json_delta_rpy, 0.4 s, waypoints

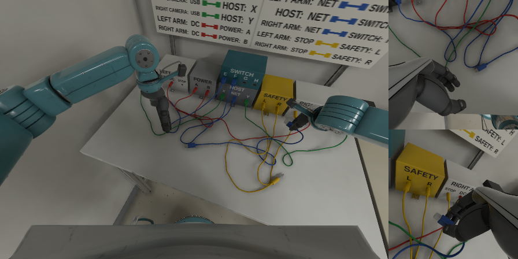R 445 -357 107, 15 12 -98, 66 -76 1, 8, tips 15 35 124, 24 58 125, 7 58 125. L 412 89 145, -68 -21 -70, -67 -21 71, 28, tips 15 -25 124, 24 -68 126, 7 -68 125. Base. Head 0 55. Camera 125 0 546, 57 0 -82, 0 -100 0

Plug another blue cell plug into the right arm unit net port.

{"right": {"position": {"x": 2.8, "y": 72.7, "z": -0.3}, "rotation": {"roll": 1.4, "pitch": -1.5, "yaw": 20.4}, "grip": 0.00, "thumb": {"thumb_x": 2.3, "thumb_y": 23.5, "thumb_z": -9.7}, "index": {"index_x": -2.3, "index_y": -11.1, "index_z": -4.2}, "middle": {"middle_x": -1.5, "middle_y": -11.3, "middle_z": -5.8}}, "left": {"position": {"x": 26.0, "y": -66.4, "z": -13.3}, "rotation": {"roll": -4.8, "pitch": 13.3, "yaw": 25.7}, "thumb": {"thumb_x": 0.1, "thumb_y": 0.4, "thumb_z": -0.1}, "middle": {"middle_x": -0.2, "middle_y": -0.3, "middle_z": 0.0}}}
